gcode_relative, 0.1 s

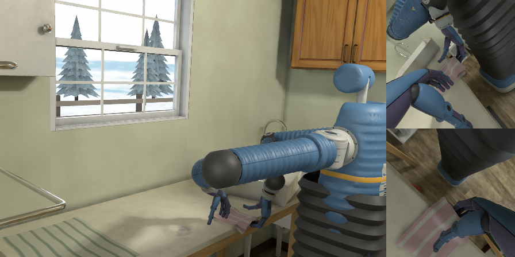R 385 163 42, 85 0 -53, -53 0 -85, 61, tips 15 3 143, 23 79 142, 6 79 142, -10 80 138. L 422 356 61, 0 0 -100, 0 100 0, 91, tips 15 12 144, 23 -94 142, 6 -94 142, -11 -95 137. Camera -521 1585 703, 66 -73 -16, -73 -68 5

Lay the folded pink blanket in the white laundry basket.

T1 G91 G1 X-1.1 Y-0.9 Z-1.0 A0.0 B0.0 C0.0 S54.4
T1 M100 (thumb) 0.0 3.0 0.0
T1 M100 (index) 0.0 -4.0 0.0
T1 M100 (middle) 0.0 -3.0 0.0
T1 M100 (ring) 0.0 -4.0 0.0
T2 G91 G1 X0.0 Y0.0 Z0.0 A0.0 B0.0 C0.0 S89.9
